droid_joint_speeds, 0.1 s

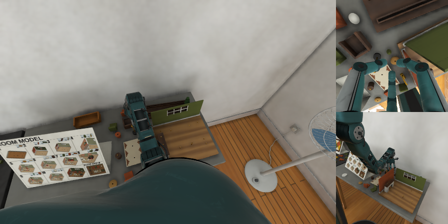R joints -35 25 85 13 -81 150, 464 278 123, -1 -16 -99, -42 -89 15, 26, tips 0 -22 152, 18 10 152, -18 11 152. Torso joints 765. Base. Camera 99 17 847, 54 13 -83, 24 -97 0

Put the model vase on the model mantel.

[0.03, 0.05, -0.50, 0.00, 0.30, 0.13, 0.81, 0.000, 0.000, 0.000, 0.000, 0.000, 0.000, 0.000, 0.000, 0.000, 0.000, 0.000, 0.000, 0.00]
